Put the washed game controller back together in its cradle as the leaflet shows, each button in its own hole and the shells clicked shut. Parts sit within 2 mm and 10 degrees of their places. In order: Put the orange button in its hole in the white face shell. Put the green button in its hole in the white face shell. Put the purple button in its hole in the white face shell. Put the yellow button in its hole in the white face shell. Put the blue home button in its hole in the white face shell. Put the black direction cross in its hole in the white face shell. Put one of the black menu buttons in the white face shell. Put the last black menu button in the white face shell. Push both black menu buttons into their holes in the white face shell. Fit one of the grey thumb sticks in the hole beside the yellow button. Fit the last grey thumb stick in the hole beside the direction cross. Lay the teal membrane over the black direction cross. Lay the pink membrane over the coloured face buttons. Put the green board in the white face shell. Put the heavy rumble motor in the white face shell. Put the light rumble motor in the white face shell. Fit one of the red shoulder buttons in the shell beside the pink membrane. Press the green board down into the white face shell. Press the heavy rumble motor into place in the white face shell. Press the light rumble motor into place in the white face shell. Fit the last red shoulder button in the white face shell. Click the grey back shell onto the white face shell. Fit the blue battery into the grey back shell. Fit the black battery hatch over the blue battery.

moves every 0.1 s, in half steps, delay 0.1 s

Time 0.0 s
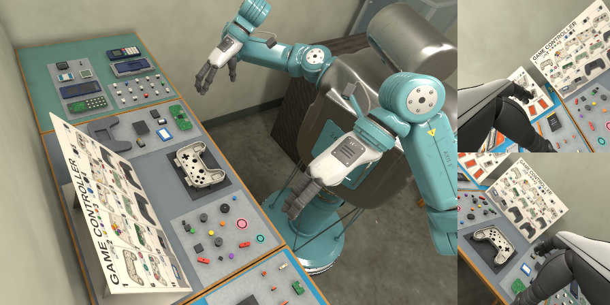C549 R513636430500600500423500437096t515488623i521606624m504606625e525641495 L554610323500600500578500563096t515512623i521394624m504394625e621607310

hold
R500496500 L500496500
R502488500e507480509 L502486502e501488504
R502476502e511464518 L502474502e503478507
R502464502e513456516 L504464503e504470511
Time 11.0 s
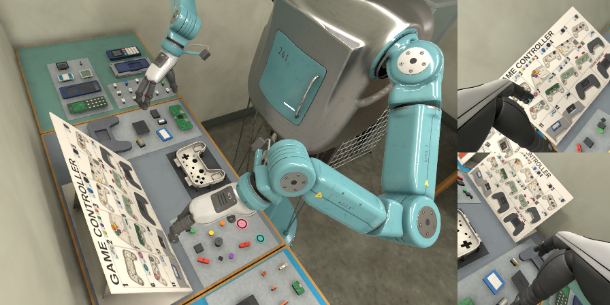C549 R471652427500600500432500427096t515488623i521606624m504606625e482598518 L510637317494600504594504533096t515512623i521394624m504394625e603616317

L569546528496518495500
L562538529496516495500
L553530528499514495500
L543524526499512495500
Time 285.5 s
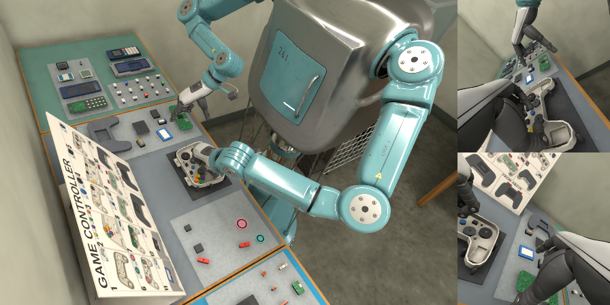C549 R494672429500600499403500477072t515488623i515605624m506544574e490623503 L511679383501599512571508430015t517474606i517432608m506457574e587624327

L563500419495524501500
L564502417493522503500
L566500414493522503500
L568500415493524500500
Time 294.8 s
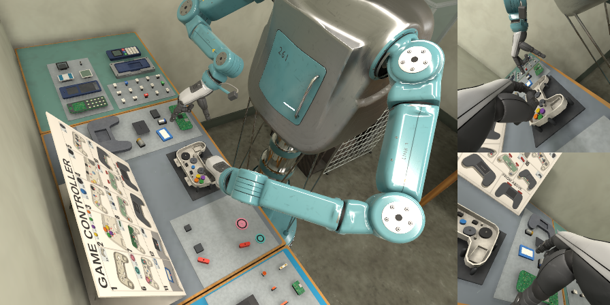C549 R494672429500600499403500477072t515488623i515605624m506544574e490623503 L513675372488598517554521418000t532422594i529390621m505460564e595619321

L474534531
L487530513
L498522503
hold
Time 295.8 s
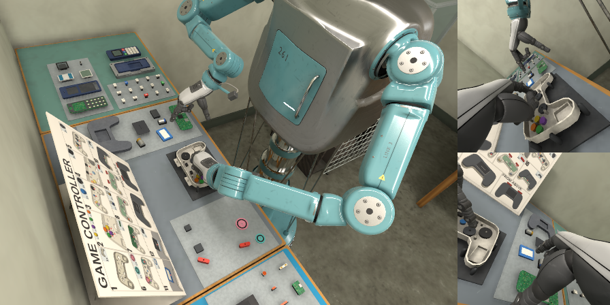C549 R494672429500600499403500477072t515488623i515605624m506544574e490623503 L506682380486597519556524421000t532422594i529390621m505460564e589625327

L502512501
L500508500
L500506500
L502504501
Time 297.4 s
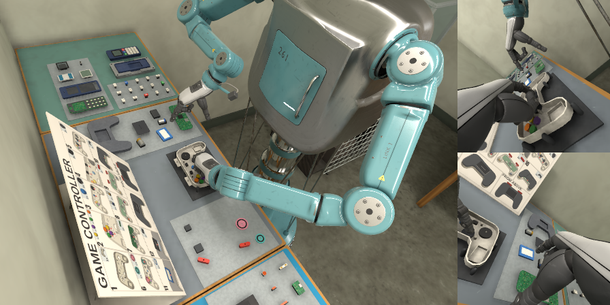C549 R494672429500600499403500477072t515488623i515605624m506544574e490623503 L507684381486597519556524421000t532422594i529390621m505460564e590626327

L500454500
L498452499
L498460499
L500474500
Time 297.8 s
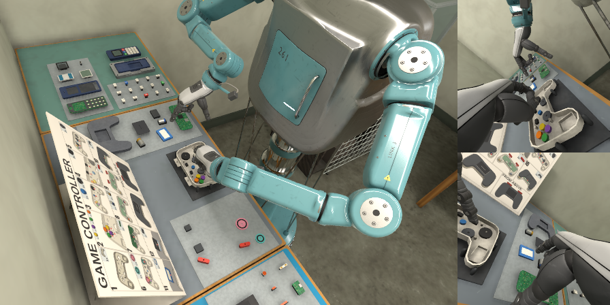C549 R494672429500600499403500477072t515488623i515605624m506544574e490623503 L507675381486597519556524421000t532422594i529390621m505460564e590622324

L502486501
hold
L500500500
hold
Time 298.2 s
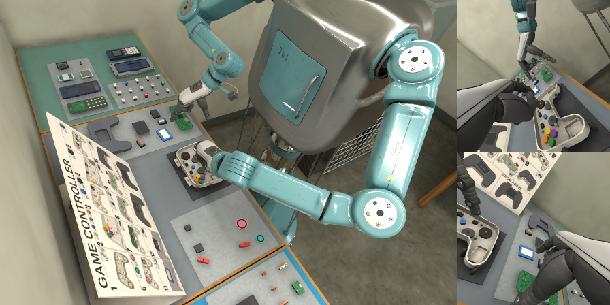C549 R494672429500600499403500477072t515488623i515605624m506544574e490623503 L508672381486597519556524421000t532422594i529390621m505460564e590621323

hold
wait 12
L500516500
L498534499
L500546500
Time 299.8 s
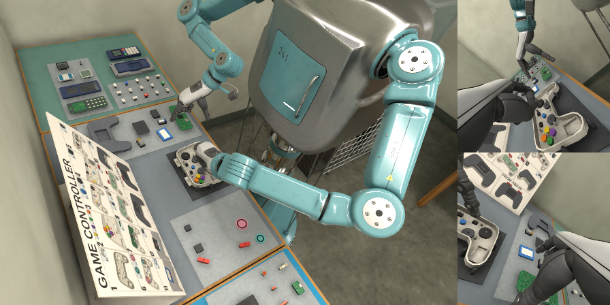C549 R494672429500600499403500477072t515488623i515605624m506544574e490623503 L507674381486597519556524421000t532422594i529390621m505460564e590621323

L502548501
L502538501
L502526501
L502516501
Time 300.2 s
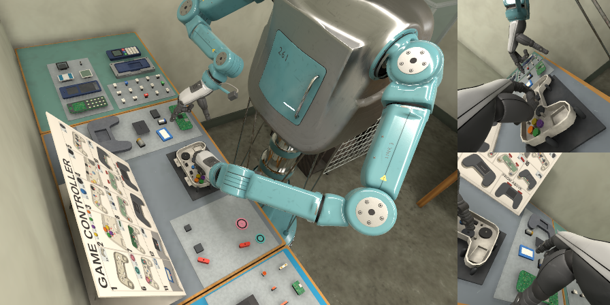C549 R494672429500600499403500477072t515488623i515605624m506544574e490623503 L508683381486597519556524421000t532422594i529390621m505460564e590625326

L500510500
L500506500
L500504500
hold
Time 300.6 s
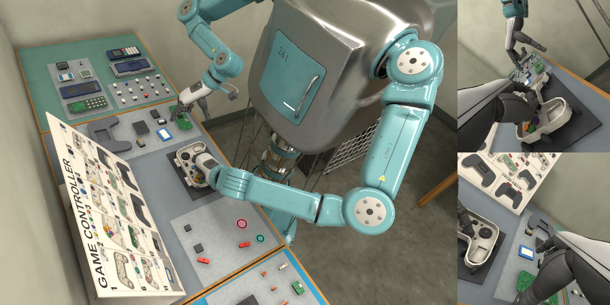C549 R494672429500600499403500477072t515488623i515605624m506544574e490623503 L508685381486597519556524421000t532422594i529390621m505460564e591626327

hold
hold
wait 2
L498500499
hold
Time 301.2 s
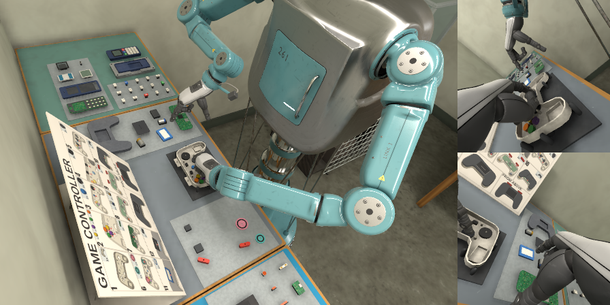C549 R494672429500600499403500477072t515488623i515605624m506544574e490623503 L508685381486597519556524421000t532422594i529390621m505460564e591626327

hold
hold
hold
hold
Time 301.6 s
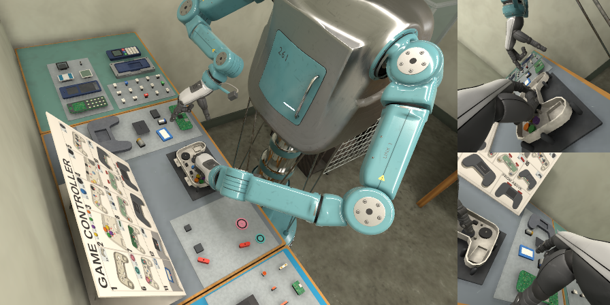C549 R494672429500600499403500477072t515488623i515605624m506544574e490623503 L508685381486597519556524421000t532422594i529390621m505460564e590626328

hold
hold
hold
hold
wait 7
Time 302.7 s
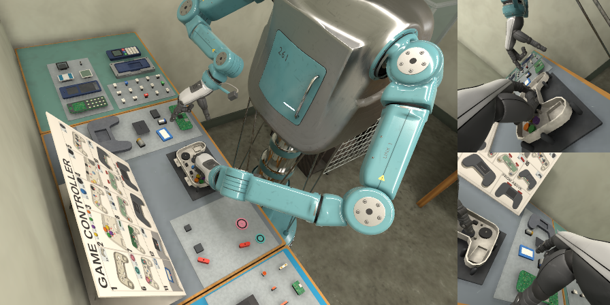C549 R494672429500600499403500477072t515488623i515605624m506544574e490623503 L508685381486597519556524421000t532422594i529390621m505460564e590626327

L499502502
hold
L500502500
hold
hold
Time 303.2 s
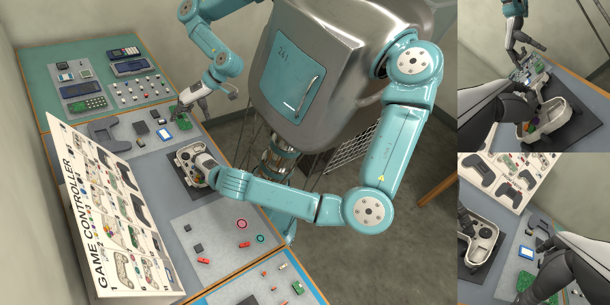C549 R494672429500600499403500477072t515488623i515605624m506544574e490623503 L507685381486597519556524421000t532422594i529389621m505460564e590626328

L498500499
hold
Li500501500
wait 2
Li500501500
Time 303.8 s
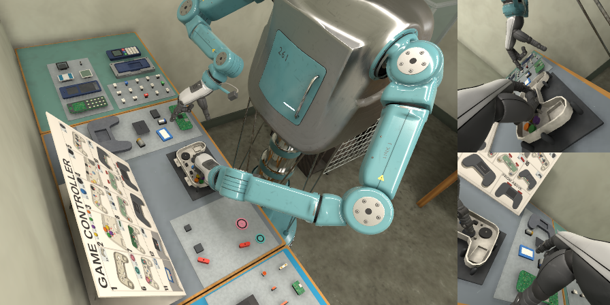C549 R494672429500600499403500477072t515488623i515605624m506544574e490623503 L507685381486597519556524421000t532422594i529390621m505460564e590626328

hold
hold
hold
hold
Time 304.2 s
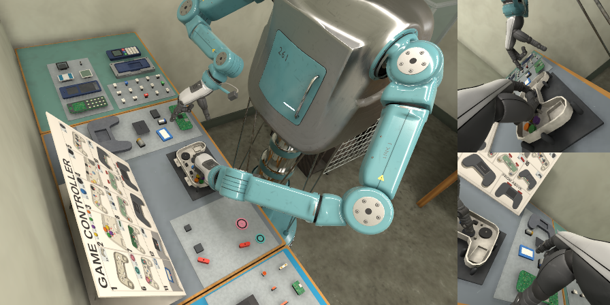C549 R494672429500600499403500477072t515488623i515605624m506544574e490623503 L507685381486597519556524421000t532422594i529390621m505460564e590626328

L501500498
hold
hold
L500498500
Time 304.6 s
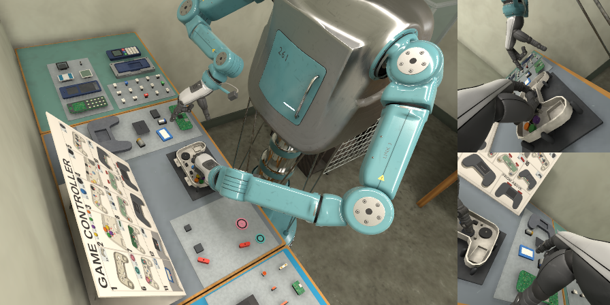C549 R494672429500600499403500477072t515488623i515605624m506544574e490623503 L507685381486597519556524421000t532422594i529390621m505460564e590626328

L500490500
L497476501
L497464501
L500456500
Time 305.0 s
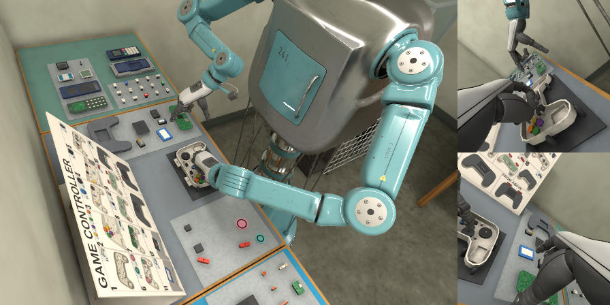C549 R494672429500600499403500477072t515488623i515605624m506544574e490623503 L507682381486597519556524421000t532422594i529391621m505460564e590625327

L500452500
L500460500e498480485
L500472500
L502486501
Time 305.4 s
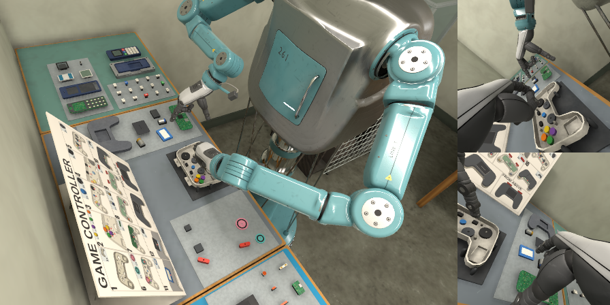C549 R494672429500600499403500477072t515488623i515605624m506544574e490623503 L507673381485597519556524421000t532422594i529391621m505460564e590621324

hold
hold
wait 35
Lt500506508i498500501
Lt497527524i493501502m500499503
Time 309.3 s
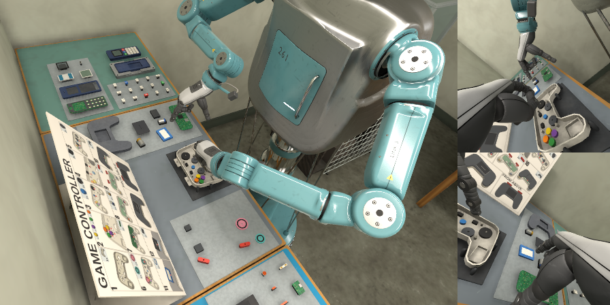C549 R494672429500600499403500477072t515488623i515605624m506544574e490623503 L507672381486597519556524421000t532422595i529391621m505460564e590621323

Lt490564531i491503502m501498507
Lt487574521i492504502m501499507
Lt487558507i493503501m501499506
Lt491534497m500498504
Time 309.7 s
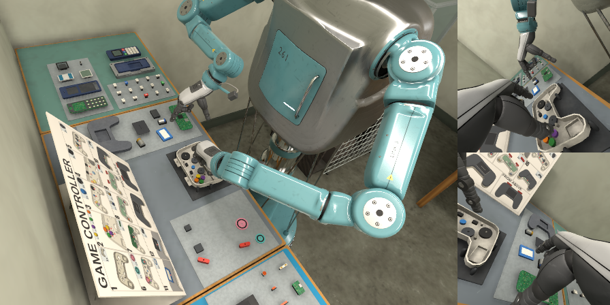C549 R494672429500600499403500477072t515488623i515605624m506544574e490623503 L507672381486597519556524421047t522488627i519393623m506458571e590621323

Lt495516496
hold
hold
L510500487t499493501i499504501
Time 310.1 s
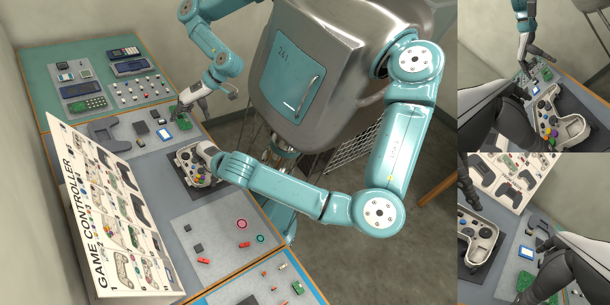C549 R494672429500600499403500477072t515488623i515605624m506544574e490623503 L507672381486597519556524421071t516511623i516394624m506457574e590621323

L522502471t500487501i500509502
L539504456497506498500t500486499i500511501
L552506442491510495500t500488494i500513498
L557508429490512494500t500488486i500512492
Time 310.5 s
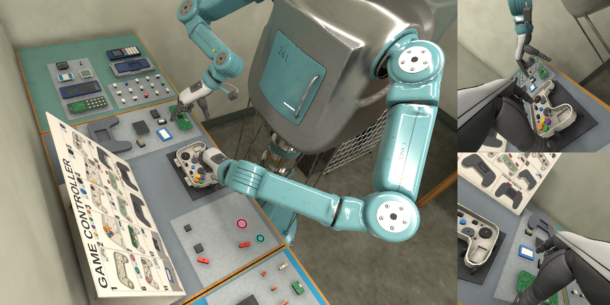C549 R494672429500600499403500477072t515488623i515605624m506544574e490623503 L513672374487598518554522419051t515497623i515405625m506456574e595619320

L561510423490512494500t501489485i500512485
L566510423488514493500t501491488i501511485
L567508424488514493500i501510490
L565508425488514493500t500497498i501503497
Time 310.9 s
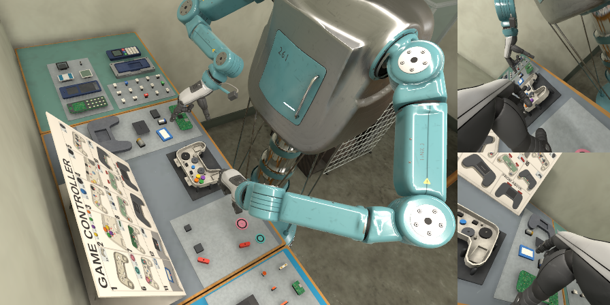C549 R494672429500600499403500477072t515488623i515605624m506544574e490623503 L527674357493599510547512413029t517483607i516423609m506456574e605613316

L564508426488514493500t500495500i500503500e537466485
L561514431490512494500t500498500i500501500e531470488
L555522437493510493500i500502499m500500498
L541534455494508494500t500498500i500502500m500500501
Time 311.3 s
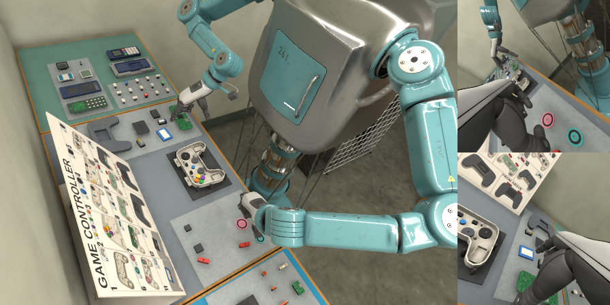C549 R494672429500600499403500477072t515488623i515605624m506544574e490623503 L541677341498600503539503408023t516480607i516426608m506456574e614606312

L525538471t500500499i500502500m500500499
L513534487498502499500t500499500m500500501
L505524496i500502500
Lm500500499
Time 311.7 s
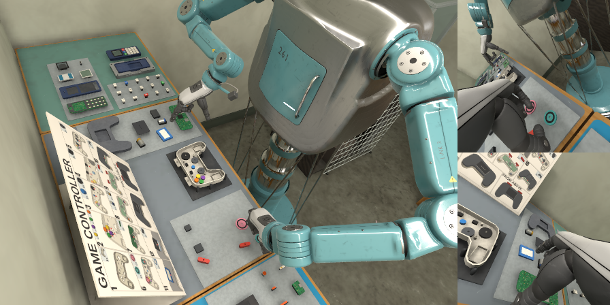C549 R494672429500600499403500477072t515488623i515605624m506544574e490623503 L546684336500600501536501407021t516479606i517428608m506456574e616607313

L500504500t500499500i500499500m500500501
Li500499500
Lm500500501
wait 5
L511510502
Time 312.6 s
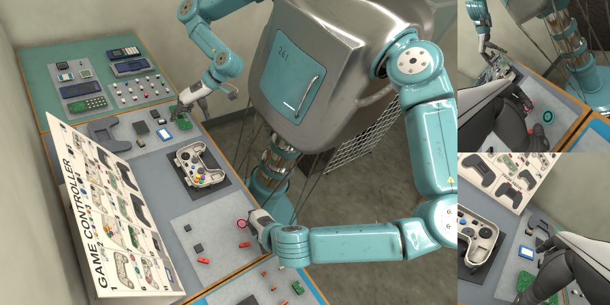C549 R494672429500600499403500477072t515488623i515605624m506544574e490623503 L546685336500600501536501407020t516477606i517428608m506456575e616608313

L518518504
L517522503
L511520502
L503516502
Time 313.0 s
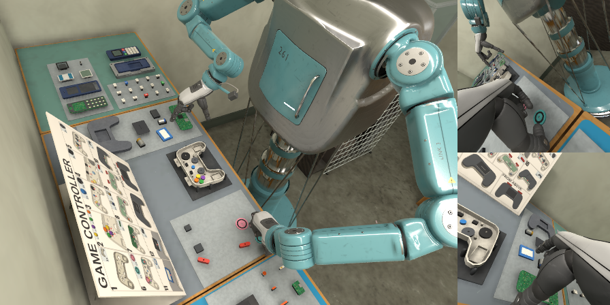C549 R494672429500600499403500477072t515488623i515605624m506544574e490623503 L549689336500600501536501407020t516477606i517428608m506456575e618608314

L499510502
L500506500
L500502500498500499500
hold
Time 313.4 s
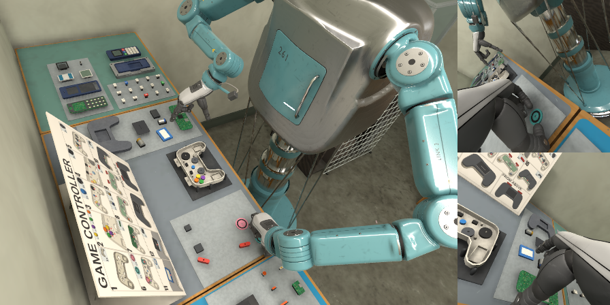C549 R494672429500600499403500477072t515488623i515605624m506544574e490623503 L549690337500600501536501407020t516477606i517429607m506456575e617609314

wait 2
Lt501495500i501505500
hold
Li501505500
Li500505500
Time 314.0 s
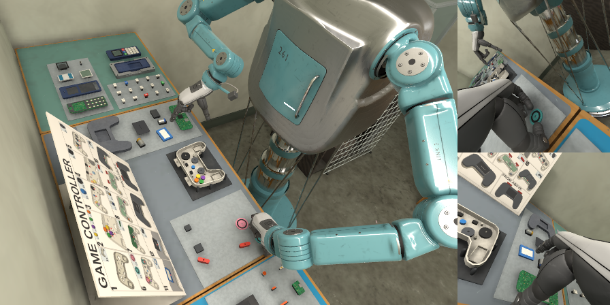C549 R494672429500600499403500477072t515488623i515605624m506544574e490623503 L549690337500600500536500407015t517474606i518432607m506456575e617609314

Lt500499500i500505500
Lt500501500i499500500
Lt500500499i500501499m500500498
Lm500500497
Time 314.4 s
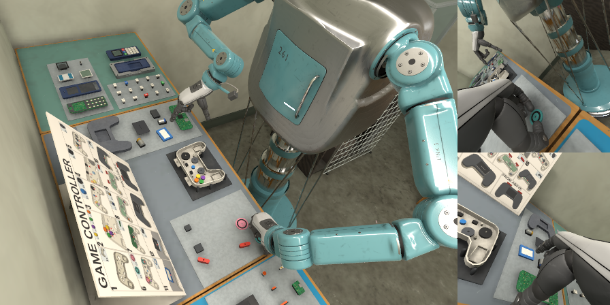C549 R494672429500600499403500477072t515488623i515605624m506544574e490623503 L549690337500600500536500407012t517473607i517435608m506457575e617609314

Lt500498499i500503499m500500497
Lm500500497
Lm500500497
hold
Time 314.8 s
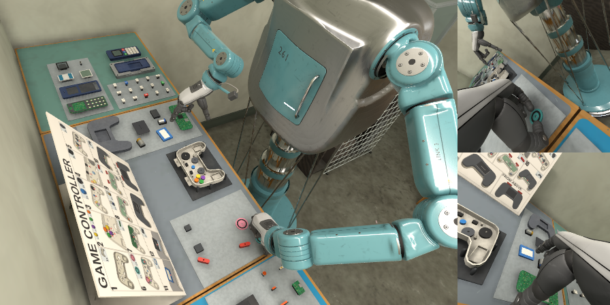C549 R494672429500600499403500477072t515488623i515605624m506544574e490623503 L549690337500600500536500407012t517473606i518435607m506456571e617609314

L500496500m500500498
L500488500
L500478500
L500468500
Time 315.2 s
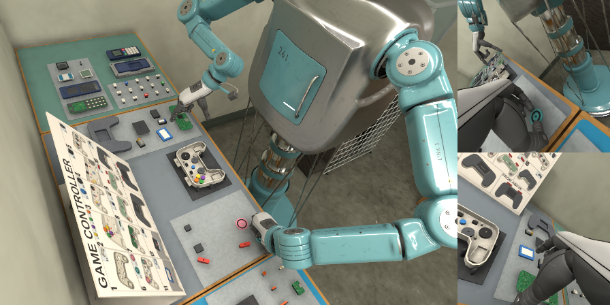C549 R494672429500600499403500477072t515488623i515605624m506544574e490623503 L549689337500600500536500407012t517473606i517435608m506456568e618609314

L500466500
L500472500
L500484500
hold
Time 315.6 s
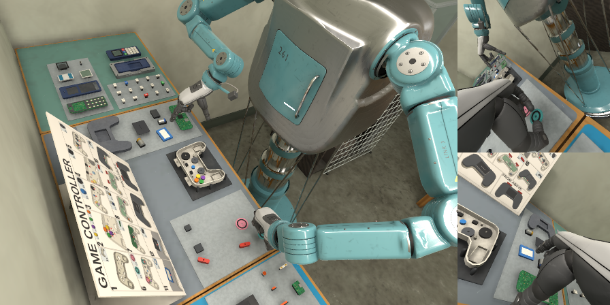C549 R494672429500600499403500477072t515488623i515605624m506544574e490623503 L549683337500600500536500407012t517473606i517435608m506456568e619606313

hold
L500500500
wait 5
L499498502
L493490507
L484482518
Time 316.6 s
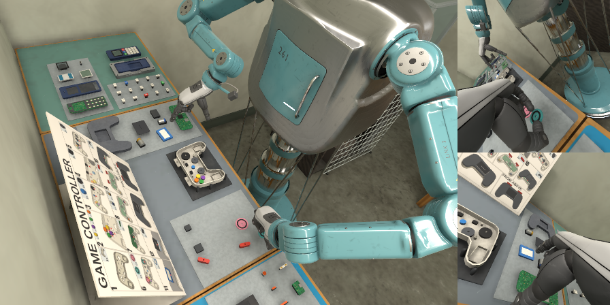C549 R494672429500600499403500477072t515488623i515605624m506544574e490623503 L549682337500600500536500407012t517473606i517435608m506456568e619605313

L464484539502500501500
L447490557503500502500
L439496569506500501500e446526507
L436498574508500502500
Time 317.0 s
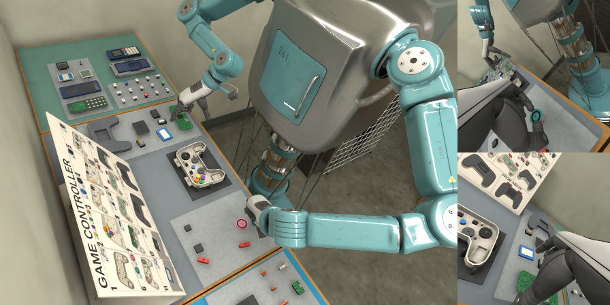C549 R494672429500600499403500477072t515488623i515605624m506544574e490623503 L542679345500600501536502407012t517473606i517435608m506456568e614608313

L432498573507500504500
L429498574507500504500
L432500573505500503500
L432500573505500503500
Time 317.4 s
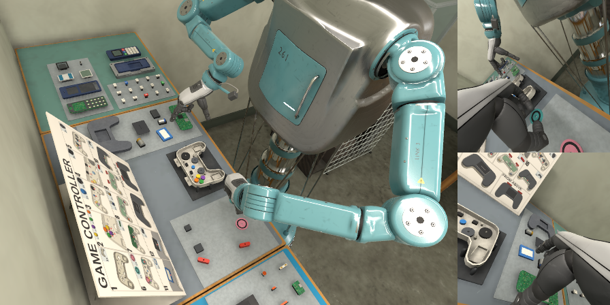C549 R494672429500600499403500477072t515488623i515605624m506544574e490623503 L528679361498600507536507407012t517473606i517435608m506456568e601615317

L431500575508500502500
L430500577508500502500e428520538
L430500577507500504500e428514541
L431500575505500503500
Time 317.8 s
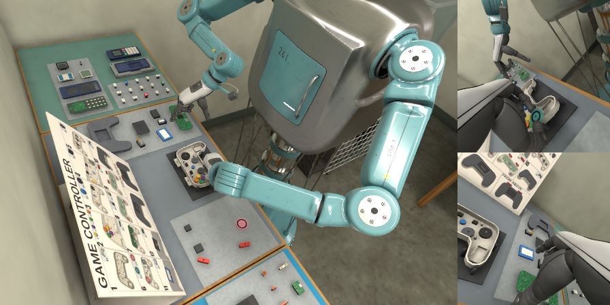C549 R494672429500600499403500477072t515488623i515605624m506544574e490623503 L513679377497599512536512407012t517473606i517435608m506456568e585620325

L434502570505500503500
L438502563505498503500
L448504555
L461508544501500503500
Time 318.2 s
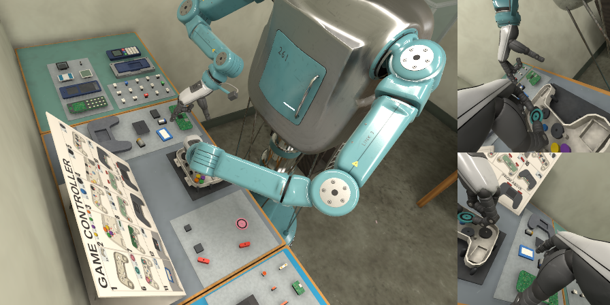C549 R494672429500600499403500477072t515488623i515605624m506544574e490623503 L498679393495599516536517408012t517473606i517435608m506456568e571623336

L479512527501500503500
L492514509
L499510502
hold
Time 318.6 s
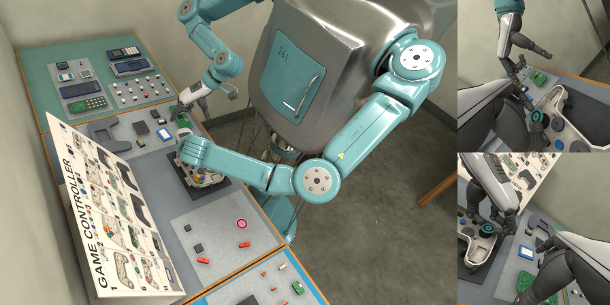C549 R494672429500600499403500477072t515488623i515605624m506544574e490623503 L493681399494598517536518408012t517473606i517435608m506456568e566625342

hold
hold
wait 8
L500504500
L501506498
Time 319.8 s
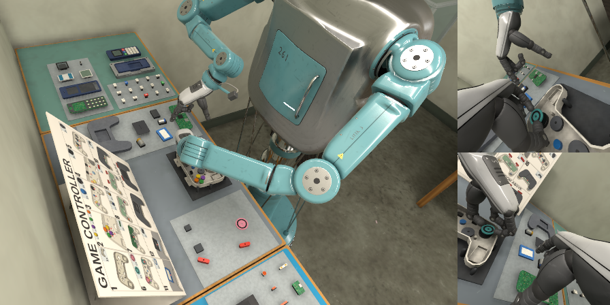C549 R494672429500600499403500477072t515488623i515605624m506544574e490623503 L493682399494598517536518408012t517473606i517435608m506456568e566625342

L501506498
L499506497
hold
hold
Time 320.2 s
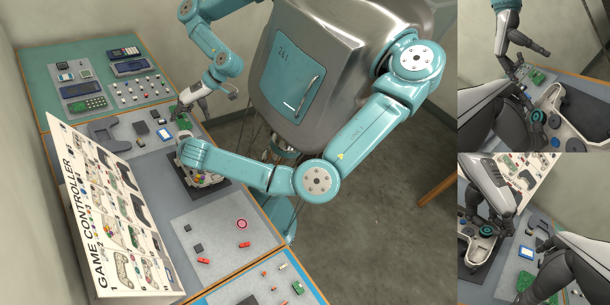C549 R494672429500600499403500477072t515488623i515605624m506544574e490623503 L493683399494598517536518408012t517473606i517435608m506456568e566625342

hold
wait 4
Lt499499500i501504499
hold
hold
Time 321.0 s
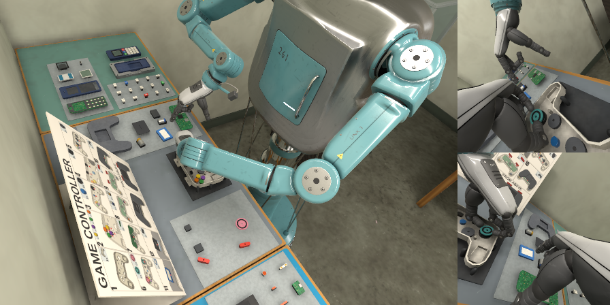C549 R494672429500600499403500477072t515488623i515605624m506544574e490623503 L493683399494598517536518408012t517473607i518435608m506456568e566625342

hold
L501500503
hold
hold
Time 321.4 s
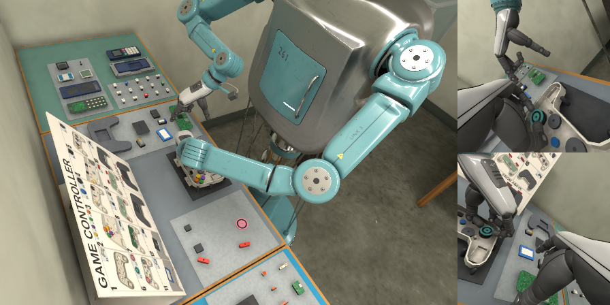C549 R494672429500600499403500477072t515488623i515605624m506544574e490623503 L493683399494598517536518408012t517473607i518436608m506456568e566625342

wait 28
Lt500499499i500502499
Lt500500499i500501500
Lt500501500i500499500
Lt500502500i500498500
Lt500503501i500497500
